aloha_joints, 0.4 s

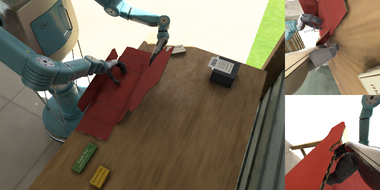R joints 87 13 -128 100 -1 -26 50, 425 52 797, 49 10 -86, -11 99 6, 60, tips 12 9 124, 21 83 125, 4 84 125. L joints 42 19 -8 49 84 -74 -159, 614 212 816, 76 -37 -54, 46 89 4, 48, tips 61 -84 78, 27 -143 96, 4 -150 106. Torso joints 313. Base. Camera 857 -576 1689, -26 52 -81, 90 43 0
[0.729, 0.329, -0.144, 0.863, 1.469, -1.284, -2.779, 0.50, 0.061, -0.084, 0.078, 0.027, -0.143, 0.096, 0.004, -0.150, 0.106, 1.518, 0.233, -2.239, 1.748, -0.022, -0.447, 0.876, 0.63, 0.012, 0.009, 0.124, 0.021, 0.083, 0.125, 0.004, 0.084, 0.125, 0.313, 0.000, 0.000, 0.000]

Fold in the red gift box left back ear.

[0.680, 0.411, -0.221, 1.094, 1.319, -1.284, -2.457, 0.49, 0.060, -0.084, 0.078, 0.028, -0.144, 0.096, 0.004, -0.150, 0.106, 1.511, 0.225, -2.245, 1.730, -0.016, -0.447, 0.876, 0.61, 0.015, 0.011, 0.124, 0.021, 0.084, 0.125, 0.004, 0.084, 0.125, 0.313, 0.000, 0.000, 0.000]
